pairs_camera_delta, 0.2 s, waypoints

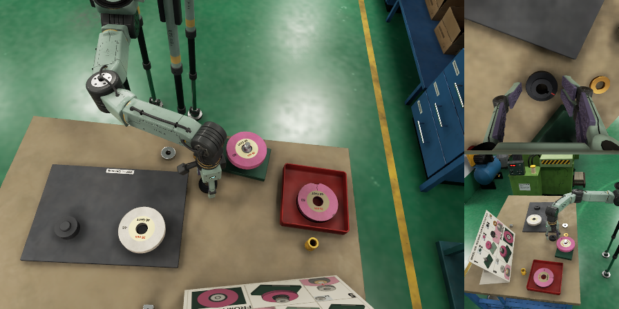R -74 85 1014, -7 49 87, -29 -84 45, 72. Camera 951, 7 -49 -87

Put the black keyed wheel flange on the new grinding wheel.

position x=+0 y=+1 z=+3
